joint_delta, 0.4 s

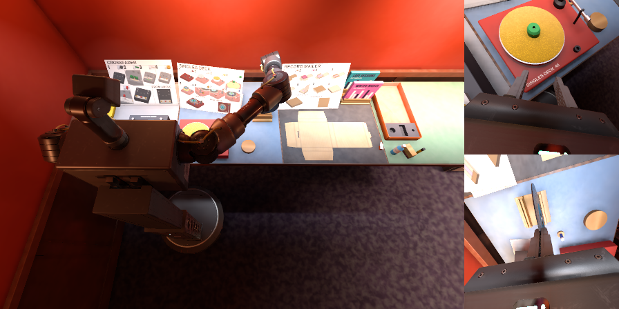R joints 96 51 -122 63 -66 15 14, 565 -555 224, 3 0 -100, -100 -1 -3, 1. L joints 42 11 -104 128 -35 -88 -76, 262 -53 139, 46 -45 -76, -71 -71 -1, 52. Torso joints 935. Base. Camera -271 -370 1273, 41 1 -91, 1 -100 -1

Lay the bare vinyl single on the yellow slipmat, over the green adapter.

R502499500499496502499499 B500500500
